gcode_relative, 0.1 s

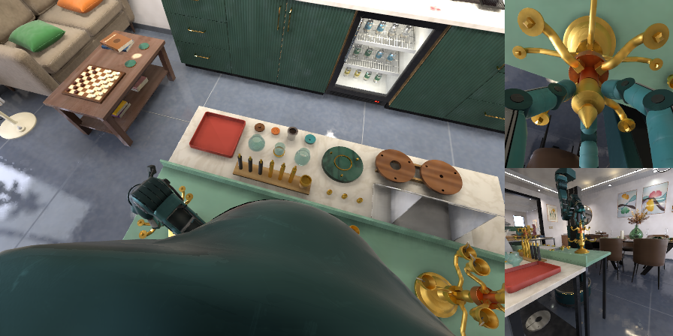R 198 345 1038, 0 1 -100, -15 -99 -1, 30, tips 0 -24 153, 20 12 153, -20 11 152. Base. Camera 90 19 1719, 44 13 -89, 28 -96 0

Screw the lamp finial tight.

G91 G1 X0.0 Y0.0 Z0.0 A0.0 B0.0 C0.0 S34.4
M100 (thumb) 0.0 -1.8 0.0
